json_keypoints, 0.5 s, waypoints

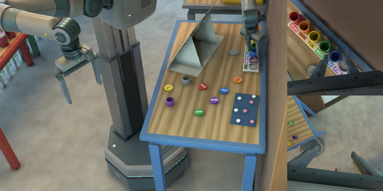R 410 -532 459, 0 0 -100, 0 -100 0, 128. L 441 528 41, 2 24 -97, 100 -8 0, 54. Base. Camera 1394 -998 1356, -59 44 -67, 67 73 -11
{"right": {"points": [410.4, -531.7, 578.9, 410.1, -457.5, 459.0, 410.2, -605.5, 458.8]}, "left": {"points": [438.1, 499.4, 157.4, 477.2, 525.2, 41.0, 403.9, 530.9, 40.8]}, "base": [0.0, 0.0, 0.000]}

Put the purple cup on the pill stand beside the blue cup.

{"right": {"points": [410.4, -531.8, 578.8, 410.2, -457.7, 458.9, 410.2, -605.7, 458.7]}, "left": {"points": [410.6, 316.6, 205.4, 449.7, 342.5, 89.0, 376.4, 348.1, 88.8]}, "base": [0.0, 0.1, 0.000]}
